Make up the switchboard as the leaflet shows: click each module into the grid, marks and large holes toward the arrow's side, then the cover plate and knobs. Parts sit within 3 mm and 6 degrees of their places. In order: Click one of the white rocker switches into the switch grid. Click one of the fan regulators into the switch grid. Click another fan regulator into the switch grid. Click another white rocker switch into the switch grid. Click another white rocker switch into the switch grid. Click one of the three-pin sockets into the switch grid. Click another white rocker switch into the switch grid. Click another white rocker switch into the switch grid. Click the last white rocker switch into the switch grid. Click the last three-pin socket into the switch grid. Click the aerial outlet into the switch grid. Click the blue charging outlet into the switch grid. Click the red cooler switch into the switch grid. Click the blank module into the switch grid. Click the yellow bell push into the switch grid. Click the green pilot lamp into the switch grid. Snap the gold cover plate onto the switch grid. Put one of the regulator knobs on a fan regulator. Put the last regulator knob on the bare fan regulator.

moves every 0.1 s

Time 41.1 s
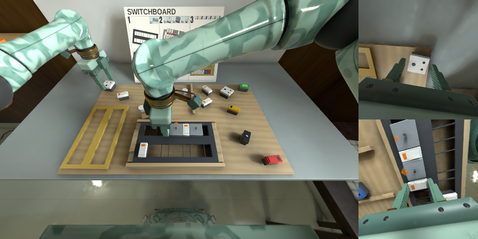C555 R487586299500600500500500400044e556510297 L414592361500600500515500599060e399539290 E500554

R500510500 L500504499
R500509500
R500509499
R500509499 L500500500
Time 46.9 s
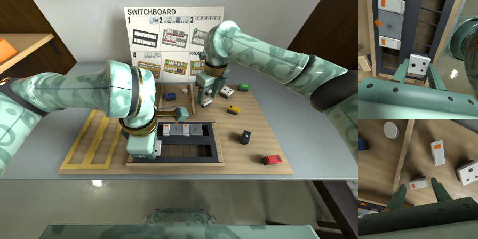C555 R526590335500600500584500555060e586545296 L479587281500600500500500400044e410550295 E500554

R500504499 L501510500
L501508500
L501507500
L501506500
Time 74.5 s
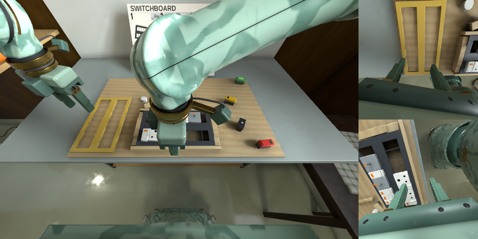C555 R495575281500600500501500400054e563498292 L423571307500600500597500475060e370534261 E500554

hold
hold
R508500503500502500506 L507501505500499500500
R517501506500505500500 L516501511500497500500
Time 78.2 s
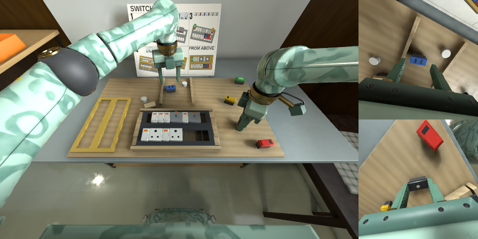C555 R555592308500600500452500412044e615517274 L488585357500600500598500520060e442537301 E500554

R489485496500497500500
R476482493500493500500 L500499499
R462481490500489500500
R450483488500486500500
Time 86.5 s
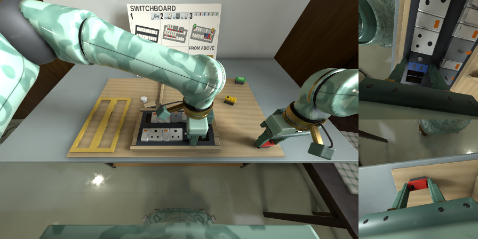C555 R569592288500600500401500488044e630524252 L509591294500600500500500600054e439517299 E500554

R499499500 L499499499
R494494500500496500500 L495494501
R487488501500490500500 L489488504
R476486502500482500500 L477484508
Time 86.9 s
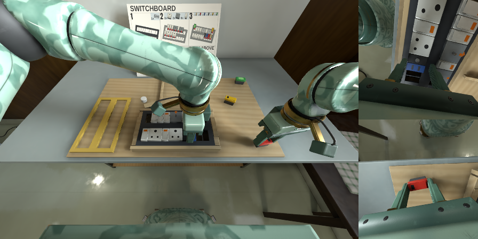C555 R565589289500600500403500478044e629522255 L505587296500600500500500600054e436516298 E500554

R466486504500474500500 L466483512500500500506
R458487505500468500500 L456483516
R453488505500464501500 L448484519
R451490505500463501500 L446485519
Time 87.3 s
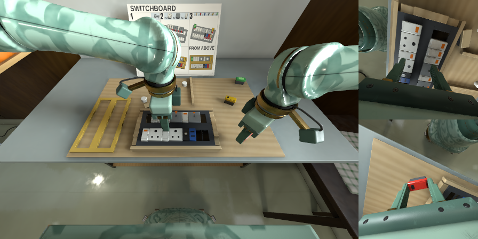C555 R546584291501600500425501434044e617514271 L485580303501600500500500600060e417513294 E500554

R451492505500463501500 L446487519
R451493506500462501500 L445488520
R452494506500463501500 L445489520
R456496505500467501500 L445490520
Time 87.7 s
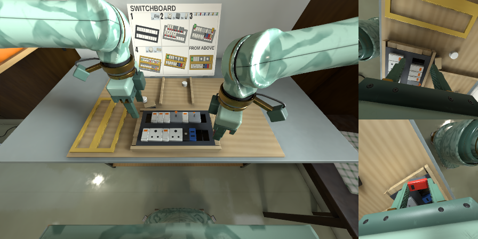C555 R525581293501600500472500404044e598512286 L461575312501600500500500600060e396514285 E500554

R463498504500471501500 L445491520
R473500503500479501500 L451492518
R483501502500487501500 L459493515
R492501501500493500500 L470495511
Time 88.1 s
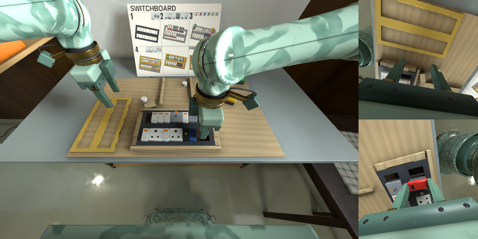C555 R515581295500600499500499400044e586514293 L441572319501600500500500600060e384517276 E500554

R498500501501498500500 L480497507
L490498503
hold
L500500500
hold
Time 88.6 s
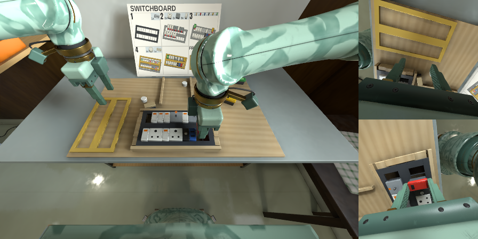C555 R514581295500600500501500400044e586515293 L438571321500600500500500600060e382518274 E500554

hold
R500501499
R500504499
R500507499
R500510500
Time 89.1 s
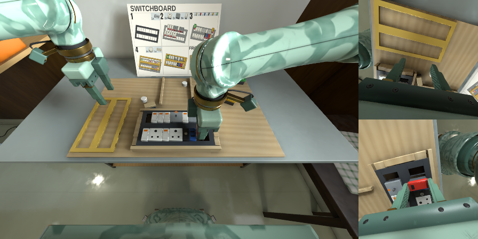C555 R514583295500600500500500400044e586516294 L438571321500600500500500600060e382518274 E500554

R500511500
R501511499
R501510499
R500510500
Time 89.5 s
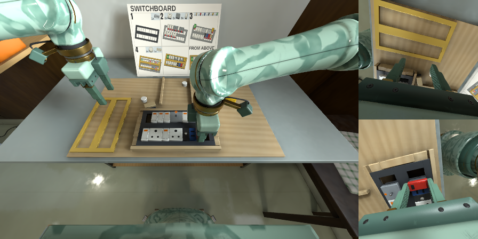C555 R515588295500600500500500400044e586519295 L438571321500600500500500600060e382518274 E500554

R500510500
R500508499
R500508499
R500507500
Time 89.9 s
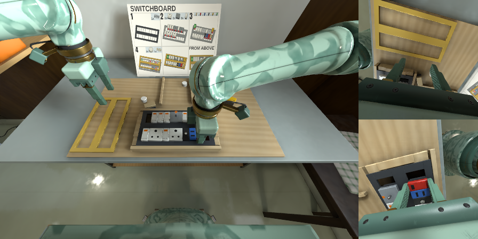C555 R514590295500600500500500400044e585521295 L438571321500600500500500600060e382518274 E500554

R500507500
hold
hold
R500503500
R500500500
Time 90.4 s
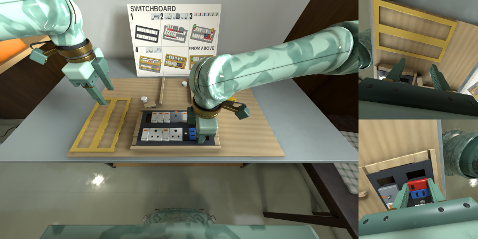C555 R514590295500600500500500400044e585521295 L438572321500600500500500600060e382518274 E500554

hold
R500500499500500500514
R500500499500500500510
hold
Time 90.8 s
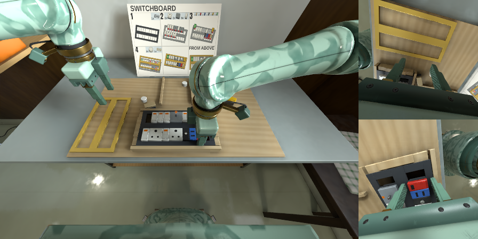C555 R515590295500600500500500400057e585520295 L438571321500600500500500600060e382518274 E500554

R500499500
R501498500 L501500500501500500464
R503492502 L507502501501498500500
R507486505 L514504503500495500500
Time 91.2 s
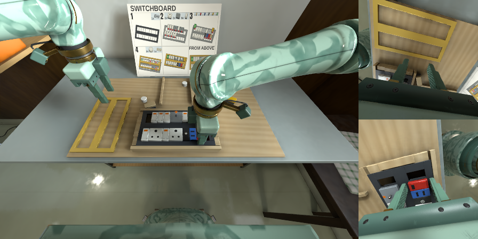C555 R515588295500600500500500400054e586520295 L439572321500600501498499600030e383518275 E500554

R517481511 L524507506500491500500
R527478519500500500506 L532511509500487500500
R537479525 L540514512500485500500
R542480529 L543516513500484499500
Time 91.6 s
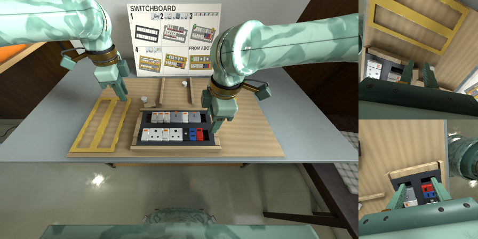C555 R526580303500600500500500400060e597516289 L452577325499600500481500598024e393517284 E500554

R545482531 L540517511500485499500
R545484531500500500500 L533515509501487500500
R540486528 L523512506501491500500
R534489524 L514510504501495499500
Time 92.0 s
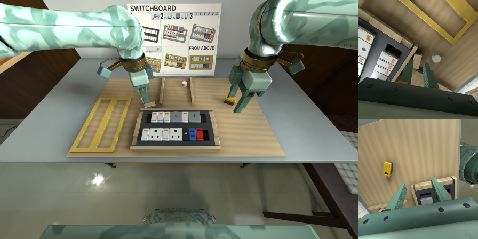C555 R545573316499600500501500400060e608517281 L466583329499600500462500593024e405518291 E500554

R524493517
R516496511 L501501500500499500500
R508497505 L500499499
hold
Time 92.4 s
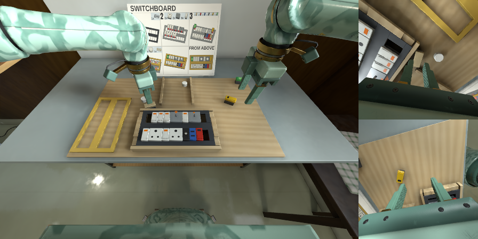C555 R553571322500600500500500400060e611518279 L468585330500600500460500592024e407519292 E500554

hold
hold
R500500499
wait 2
R500500499
hold
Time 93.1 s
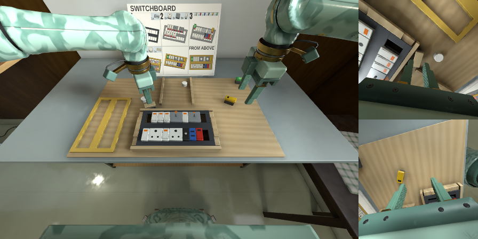C555 R553571322500600500500500400060e611518278 L468585330500600500460500592024e407519292 E500554

hold
hold
R499501502500495500500 L499499499500495500527
R499503505500489500500 L499498499500488500500
R500505509500482500500 L500498499500479500500
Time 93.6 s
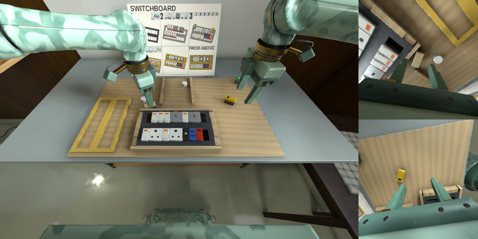C555 R553572324500600500512500401060e610519279 L468585330500600500449500586051e407518292 E500554

R500507512500475500500 L501498500500472499500
R500510515500469500500 L500497500500467500500
R500512518500466500500 L499497500500463500500
R500513519500465500500 L499497500500461500500e504484496
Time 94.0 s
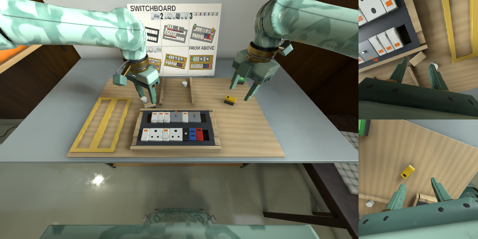C555 R553577331500600499556499417060e608526283 L467584330500600500413500548051e408513291 E500554

R500513518501465500500 L500498500500461500500
R500513516501468501500 L500498500500462500500
R500512513501473500500 L499499500500462500500
R500510509501481500500 L499500500500466499500
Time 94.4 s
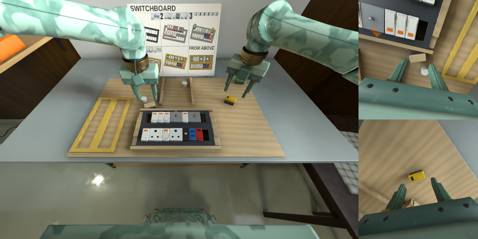C555 R553582337500600500586500450060e604534287 L467584330500600500400500493051e411507290 E500554

R500509506500488500500 L500500500500471499500
R500505503500494500500 L500502499500478500500e501501501
L500504500500486500500
R500500499 L499503500500493500500
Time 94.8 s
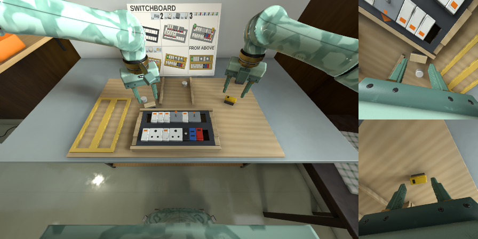C555 R553584339500600499590500457060e603536288 L467585330500600500407500464051e411506290 E500554

L500500499
hold
hold
L500503500
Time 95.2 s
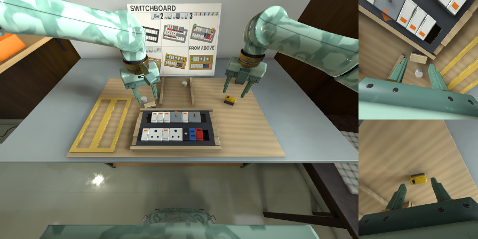C555 R553584339500600500590500457060e603536287 L467585330500600500407500463051e412506290 E500554

L500507500
L500511500
L500513499
L500512499501499500500
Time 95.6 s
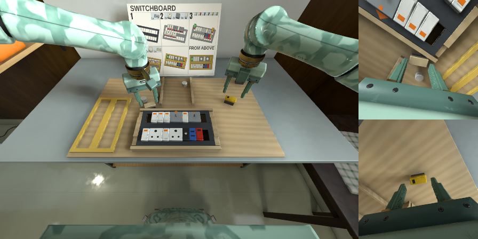C555 R553584339500600500590500457060e603536287 L467590330500600500407500463051e412509291 E500554

L500510499
L500506500500500500500
L500503500500500500484
hold
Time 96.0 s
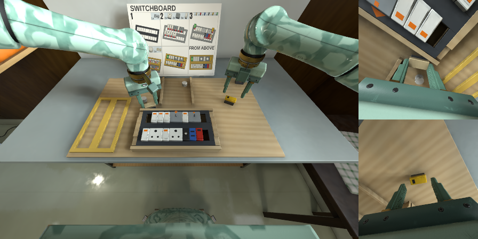C555 R553584339500600500590500457060e603536287 L467593330500600500407500463044e412510292 E500554

L500500499
hold
L500499499
L501491498500501500500
L503481497500503500500
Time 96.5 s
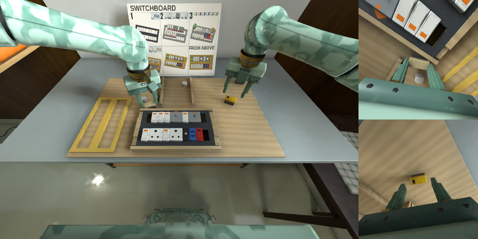C555 R553584339500600499590500457060e603536287 L468590330500600500407500464044e412510291 E500554

L510470493500510500500
L518464487500519500500
L527467481500528500500
L534475477500535501500
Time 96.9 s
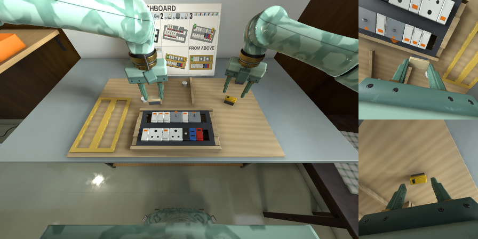C555 R553584339500600500590500457060e603536288 L477576324500600501400500497044e414504290 E500554

L536484475500538501500
L537491474499538500500
L537496474499539500500
L537499475500538500500
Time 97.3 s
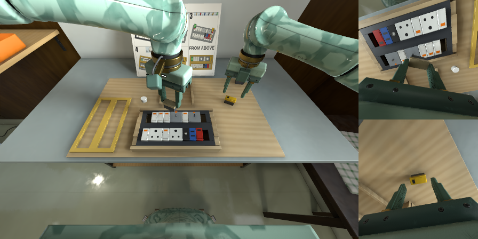C555 R553584339500600500590500457060e603536288 L493573313499600500415499553044e424504292 E500554

L537502474500538500500
L536504475500538499500
L536507475500538499500
L536509475500537500500
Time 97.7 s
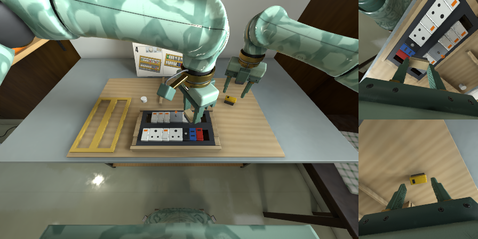C555 R553584339500600500590500457060e603536287 L510576302500600500459500591044e436510296 E500554

L533511477500533500500
L529512480500529499500
L520512486500521499500
L512510492500513500500
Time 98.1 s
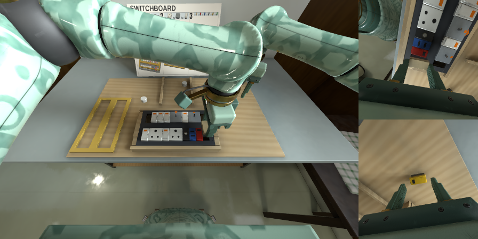C555 R553584339500600500590500457060e603536287 L520581295500600500497500600044e448517298 E500554

L506506495500506500500
hold
hold
hold
R499503499500501500500 L499501500
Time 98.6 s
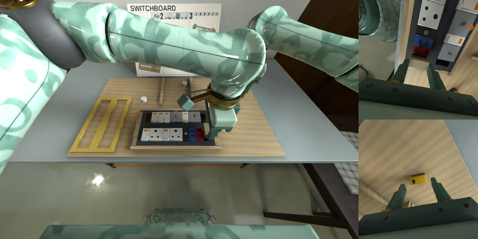C555 R553584339500600500590500457060e603536287 L522582294500600500500500600044e450519298 E500554

R499507499500502500500 L500504500
R499510499500502500500 L500507500
R500512499501502500500 L500509500
R500512499 L500510499
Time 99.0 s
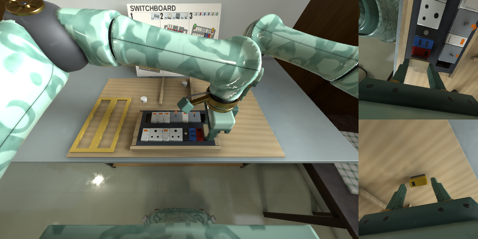C555 R553589338500600500589500454060e603538287 L521585294500600500499500600044e450521298 E500554

R500511500 L500510499
R500507500 L499509500
R500504500 L499509500
L499509499
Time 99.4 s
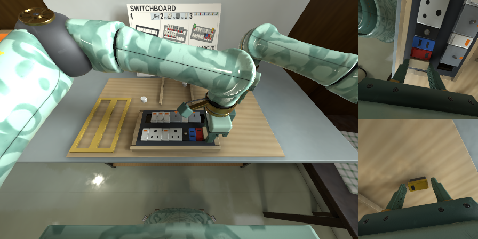C555 R553592339500600500589500454060e603541287 L522589294500600500500500600044e450524299 E500554

L499508499
L499508499
L499508500500500500500
hold
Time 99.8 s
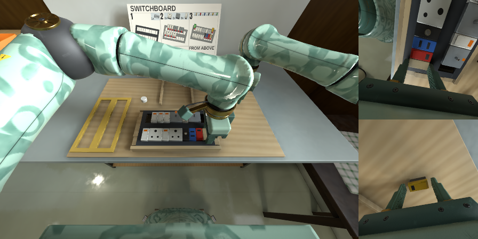C555 R553593339500600500589500454060e603541287 L522591294500600500500500600044e450525299 E500554

hold
hold
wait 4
R500499501 L499503500
L499501500
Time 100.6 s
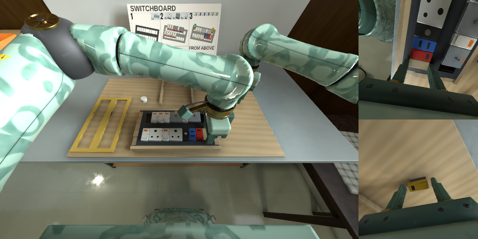C555 R553592339500600500589500454060e603541287 L522590294500600500500500600044e450525299 E500554

L499500500
R500499499500500500475 L499500500501500500514
L499500500501500500510
hold
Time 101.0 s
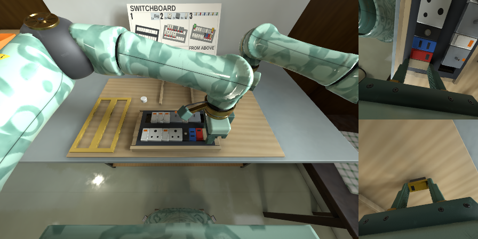C555 R553592339500600500589500454044e603541287 L522590294501600500499500600044e450525299 E500554

hold
hold
hold
R499498499500501500500 L499499499
R496493497500504500500 L496493500
